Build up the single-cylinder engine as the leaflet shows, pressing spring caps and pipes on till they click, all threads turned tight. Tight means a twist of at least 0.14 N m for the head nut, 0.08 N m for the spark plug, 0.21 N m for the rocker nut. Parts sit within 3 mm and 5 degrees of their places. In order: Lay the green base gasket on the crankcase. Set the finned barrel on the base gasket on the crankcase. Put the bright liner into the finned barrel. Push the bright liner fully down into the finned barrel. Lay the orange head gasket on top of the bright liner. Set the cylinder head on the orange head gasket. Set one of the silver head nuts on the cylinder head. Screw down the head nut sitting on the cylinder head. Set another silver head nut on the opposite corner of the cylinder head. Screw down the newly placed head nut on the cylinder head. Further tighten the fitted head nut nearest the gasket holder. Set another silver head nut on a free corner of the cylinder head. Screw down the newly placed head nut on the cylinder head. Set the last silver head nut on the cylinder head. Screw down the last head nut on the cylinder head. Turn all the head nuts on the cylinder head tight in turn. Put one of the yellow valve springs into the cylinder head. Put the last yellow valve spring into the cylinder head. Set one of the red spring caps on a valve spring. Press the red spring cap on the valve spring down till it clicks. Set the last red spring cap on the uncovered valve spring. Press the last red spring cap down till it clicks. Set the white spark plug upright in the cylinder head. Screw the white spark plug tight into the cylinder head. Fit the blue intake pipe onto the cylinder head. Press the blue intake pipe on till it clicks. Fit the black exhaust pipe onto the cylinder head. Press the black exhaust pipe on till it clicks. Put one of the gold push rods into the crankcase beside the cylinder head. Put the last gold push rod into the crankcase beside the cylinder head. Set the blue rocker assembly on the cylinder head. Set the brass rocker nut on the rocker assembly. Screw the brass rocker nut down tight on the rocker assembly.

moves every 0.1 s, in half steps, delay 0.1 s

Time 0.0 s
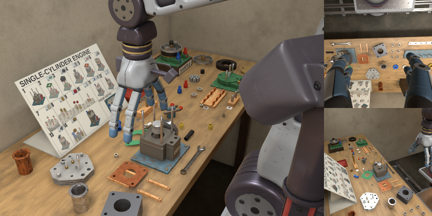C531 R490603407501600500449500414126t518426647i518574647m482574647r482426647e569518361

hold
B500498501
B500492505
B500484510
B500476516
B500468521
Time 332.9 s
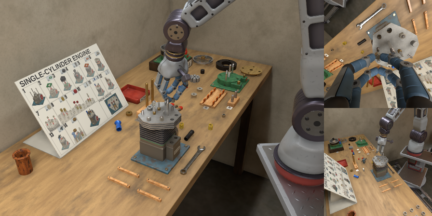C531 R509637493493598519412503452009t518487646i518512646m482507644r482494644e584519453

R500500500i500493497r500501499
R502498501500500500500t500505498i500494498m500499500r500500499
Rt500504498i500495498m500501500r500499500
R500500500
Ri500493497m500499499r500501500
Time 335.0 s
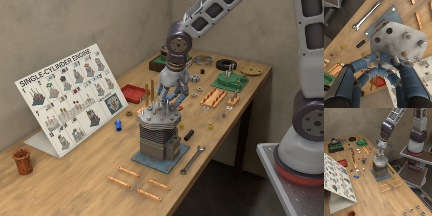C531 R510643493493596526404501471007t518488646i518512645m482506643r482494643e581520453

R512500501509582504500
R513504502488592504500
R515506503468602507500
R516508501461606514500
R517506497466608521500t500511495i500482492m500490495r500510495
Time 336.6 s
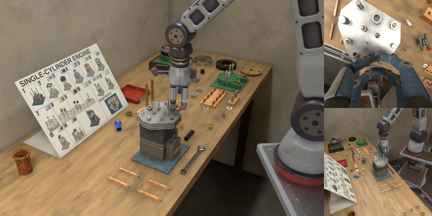C531 R516645489500600500503500600009t519487646i518512646m482507644r482494644e580520457

R495506504500478500500
R497502505500458500500t500499500
R498500511501426498500i500501500m500501500r500499500
R494500515502400497500t500496500i500503500m500503500r500497500
R490498515508390488500i500503499m500504500r500496500
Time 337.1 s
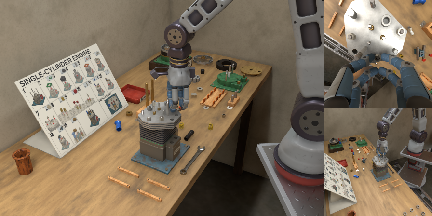C531 R515645491501600501464500593013t519486647i518515646m482508644r482492644e578521458

R486496510517390483500m500503500r500497500
R483496503528390481500i500501500m500505501r500494501
R486494500536392483500i500501501m500505502r500494502
R488494496536392491500i500501501m500506502r500494502
R486496495525396495500
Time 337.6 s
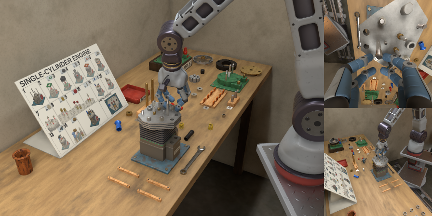C531 R512644493504597525402499520017t519482647i518515646m482514645r482485645e577521453

R489500498505412496500i500503501
R492502502487428494500i500501500
R493502503478438492500r500499500
R494502501485458494500m500501500
R497500501494482498500r500499500
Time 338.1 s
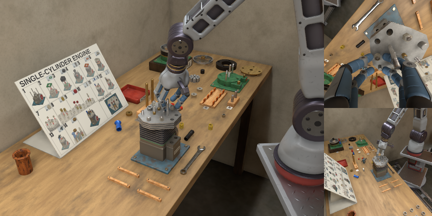C531 R509644493490598519413500450020t519482647i518518646m482517646r482483646e581520455

Rm500502501
hold
Rt500501500i500499500m500501501r500501500
R501502498500502500500t500505500i500496500m500497500r500504500
R501502498501506498500m500496500
R501500498506516502500t500504500i500496500r500504500
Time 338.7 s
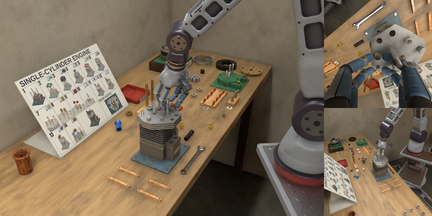C531 R509644493490598518413500450015t519485647i518516646m482515646r482484646e581520455

R503500499509528504500t500502499i500497499m500497499r500503499
R506498499513548506500t500506497i500491497m500492497r500508497
R507498497514564505500t500511495i500485494m500486494r500514494
R508498498512574504500t500514494i500483492m500481491r500517492
R511502502495586504500i500485493m500484493r500512494
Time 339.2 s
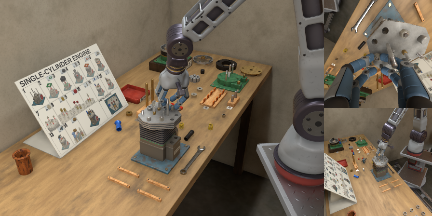C531 R510644493496595531401500486008t519487646i518511645m482507644r482494643e579520452

R512504504474598506500t500514494i500484493r500511495
R515506503462606513500
R516506499460608519500
R513504495475608519500
R511502491486610513500
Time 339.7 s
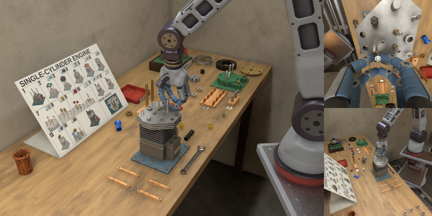C531 R514645492503600503436500577008t518488646i518511645m482506643r482495643e577521458

R507500486495612507500
R504500483499610504500
R501500488501574503500
R501500496500530500500
hold
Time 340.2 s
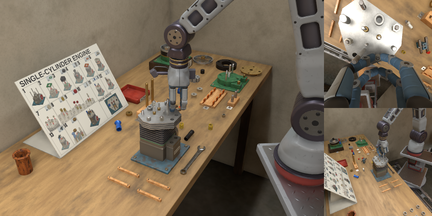C531 R516645489500600500503500600008t518488646i518512646m482506643r482495643e579521457

R500500500500500500500
Rt500510495i500486494m500490495r500508496
R500500500500498500500t500504499i500495498m500496499r500503499
R500500500500494500500t500499500i500501500m500501500r500499500
R499500502500482500500
R499500504500466500500t500499500
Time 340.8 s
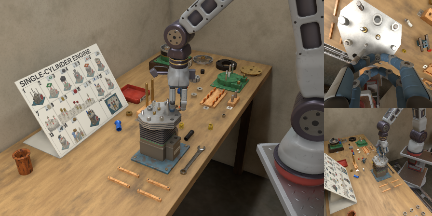C531 R515645489501600500495500600011t518486646i518514646m482508644r482493643e579521457

R498500511500436500500t500499500i500500499m500501500r500499500
R495500514501406498500t500497500i500502500m500502500r500498500
R491500513506390492500t500497500i500503500m500503500r500497500
R488498511513388485500i500503500
R484496506525390481500i500502500m500504501r500496501
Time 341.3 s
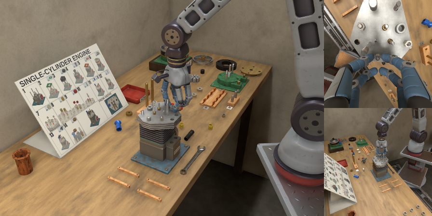C531 R514645493505600508421499561017t518483646i518517646m482510644r482490643e577522458

R487494501534394482500t500499500m500505501r500494502
R487494498537394489500i500501501m500506502r500494503
R488496496529394496500t500499500r500495502
R486500495511406498500i500503501m500503501r500497501
R491500499492424494500
